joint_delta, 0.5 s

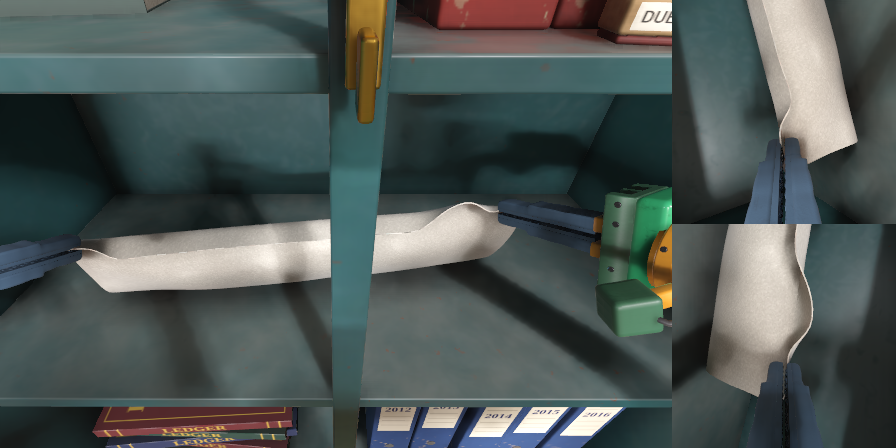R joints 128 87 -97 132 -99 49 -58, 430 -186 141, 85 38 -37, 33 15 93, 2. L joints 126 107 -86 135 -87 60 -71, 382 265 131, 88 -25 -41, -39 10 -91, 2. Torso joints 570. Head 0 38. Camera 138 0 352, 79 0 -61, 0 -100 0

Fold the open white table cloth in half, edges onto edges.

R494269440476188656916498 L438294475524155612905498 T499
